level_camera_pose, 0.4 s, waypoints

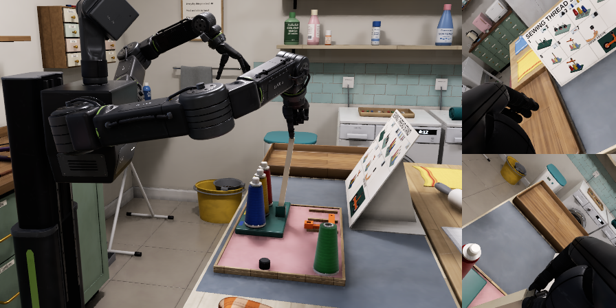R 161 248 1186, 8 100 -2, 19 0 98, 0, tips 13 30 105, 13 48 106, 5 37 54, -9 35 48, -18 34 44. L 6 135 1583, 0 100 0, -100 0 3, 81, tips 13 10 103, 18 -89 104, 3 -90 105, -11 -90 102, -24 -88 86. Base. Camera 500, 0 25 97, 100 0 0
R540562547508600498519500598000t500500500i500500500m500500500r500500500l500500500 L501534646500600500400500503081t500500500i500500500m500500500r500500500l500500500 B500500500

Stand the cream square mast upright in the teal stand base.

R534564543508600498519500598000t500509497i501491497r500500501l501500501
